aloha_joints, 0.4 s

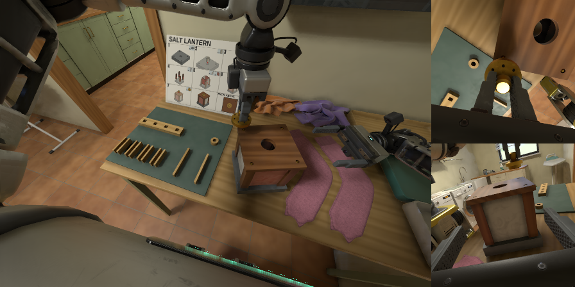R joints 57 49 -75 54 -16 102 -112, 437 -236 142, -28 96 -1, 96 28 0, 110. L joints 113 17 -104 96 112 -82 1, 414 21 230, 0 0 -100, -96 -29 0, 20. Torso joints 468. Base. Head 14 52. Camera 113 18 474, 60 15 -79, 24 -97 0
[1.976, 0.300, -1.808, 1.670, 1.948, -1.430, 0.021, 0.19, 0.991, 0.857, -1.306, 0.940, -0.284, 1.772, -1.946, 1.00, 0.468, 0.000, 0.000, 0.000, 0.245, 0.906]

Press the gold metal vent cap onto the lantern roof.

[1.977, 0.123, -1.786, 1.602, 1.975, -1.407, 0.124, 0.00, 0.990, 0.856, -1.307, 0.938, -0.284, 1.773, -1.947, 1.00, 0.468, 0.000, 0.000, 0.000, 0.245, 0.906]
